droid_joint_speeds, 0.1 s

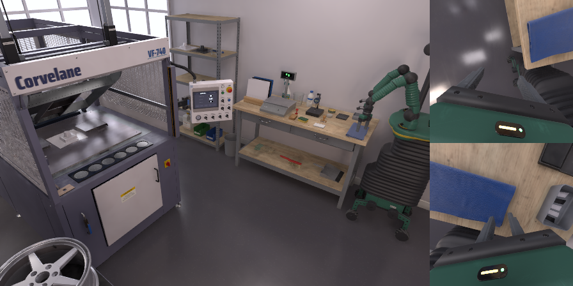R joints -9 27 0 124 0 28 -20, 413 -148 100, 1 0 -100, 48 -88 1, 35. L joints 21 12 5 129 -1 38 -44, 374 287 169, 1 0 -100, -48 -88 -1, 90. Torso joints 755. Base. Camera 164 2800 1276, 50 -70 -50, -81 -58 0

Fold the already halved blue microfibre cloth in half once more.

[-0.05, 0.02, -0.12, -0.11, 0.19, 0.12, 0.47, 0.68, 0.06, -0.07, -0.18, -0.17, 0.01, 0.25, 0.40, 0.13, 0.000, 0.000, 0.000, 0.00]
